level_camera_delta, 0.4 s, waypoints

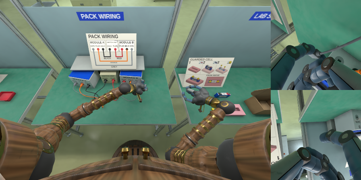R 416 695 457, -39 53 75, -71 -70 12, 0, tips 0 35 115, 25 0 179, -1 -8 139, -25 0 179. L 75 740 528, 51 68 53, -29 72 -63, 0, tips 0 -34 114, 16 0 182, -1 8 139, -16 1 181. Base. Head 0 56. Camera 878, 0 83 56, 100 0 0

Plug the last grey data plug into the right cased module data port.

R551490492480521517500t500500507i500500500m501492488r500500501 L463506501503468510500t500500507i489500495m500508487r512500494 B500500500
